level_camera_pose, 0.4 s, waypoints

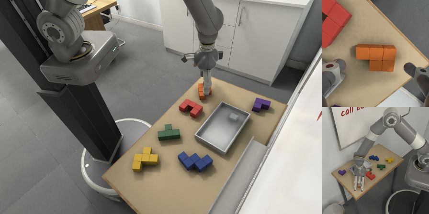R 131 568 652, 0 100 2, 3 -2 100, 105, tips 0 -65 176, 30 122 159, 0 63 178, -30 122 159. Base. Camera 646, -9 74 67, 99 12 0
R533642413500600502503498600105t500500500i500500500m500500500r500500500 B500500500

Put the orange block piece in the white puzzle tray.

R533651414500600502503498600106i500504496r500504496
